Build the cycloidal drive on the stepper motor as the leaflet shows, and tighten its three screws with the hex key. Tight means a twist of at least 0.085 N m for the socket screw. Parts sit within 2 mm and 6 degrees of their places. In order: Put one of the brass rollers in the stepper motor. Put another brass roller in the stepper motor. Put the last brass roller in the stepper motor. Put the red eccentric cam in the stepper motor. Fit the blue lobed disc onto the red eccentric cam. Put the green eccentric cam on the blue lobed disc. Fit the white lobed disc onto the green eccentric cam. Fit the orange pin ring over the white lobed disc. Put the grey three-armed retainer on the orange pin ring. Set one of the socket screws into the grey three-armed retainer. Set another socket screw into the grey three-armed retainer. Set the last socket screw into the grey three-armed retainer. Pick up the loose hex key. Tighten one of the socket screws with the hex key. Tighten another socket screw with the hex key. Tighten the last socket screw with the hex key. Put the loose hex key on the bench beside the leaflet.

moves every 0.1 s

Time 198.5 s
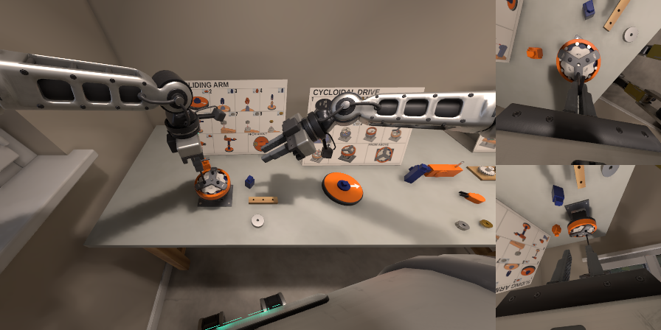C548 R505581329423564501499500400028e605527290 L460588323502600501543500410005e405510280 E486549

L500500499500444500500
L500500500500444500500e505491500
L500500500500444500500
L501500500500444500500
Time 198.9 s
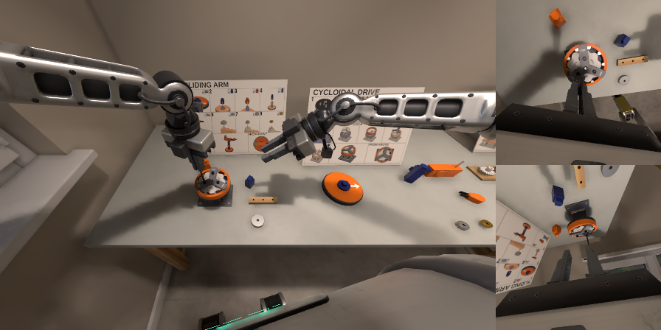C548 R505581329423564501499500400028e605527290 L460588323501600501596499472005e407507280 E486549

L500500500500443500500
L500500500500447500500e508489500
L500499500500467500500
hold
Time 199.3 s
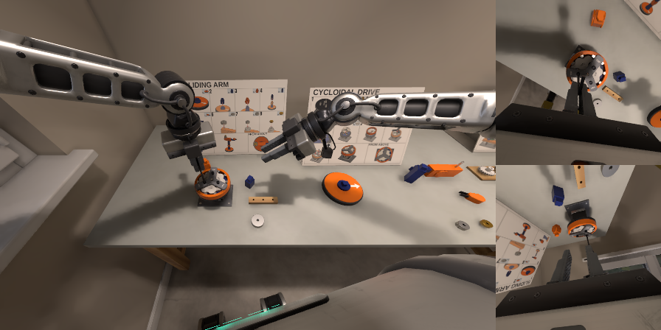C548 R505580329423564501499500400028e605527291 L460588323500600502591499541005e410503280 E486549

hold
hold
L500501500
L500502501
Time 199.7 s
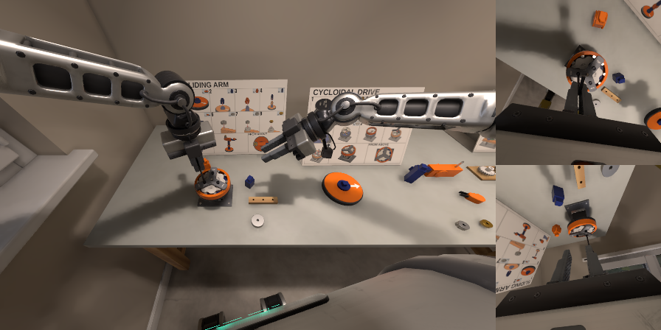C548 R505580329423564501499500400028e605527291 L460588323500600502591499542005e410503280 E486549

L500503501
L500502500
L500502499
L500503500500503500500
